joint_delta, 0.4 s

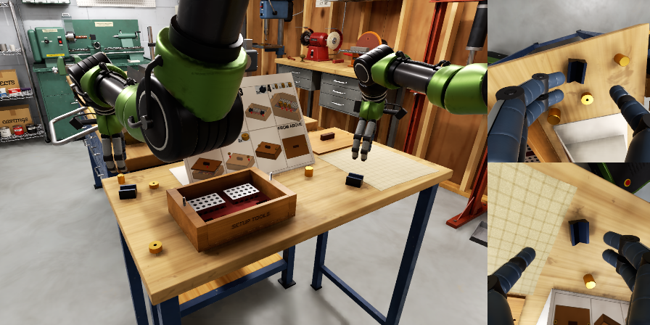R joints -17 25 68 -26 -73 -127, 631 -88 94, -11 7 -99, -83 55 13, 80, tips 0 -49 145, 12 48 147, -12 48 147. L joints 40 18 79 22 -61 146, 537 551 98, 2 0 -100, 99 17 2, 54, tips 0 58 146, 12 -13 147, -12 -13 146. Torso joints 786. Base. Camera -178 260 427, 91 -2 -41, -2 -100 0

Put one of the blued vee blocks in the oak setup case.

R500500500500500500501t500499500i500500500m500500500 L500501499500499500488t500490500i500502500m500500500 B500500500
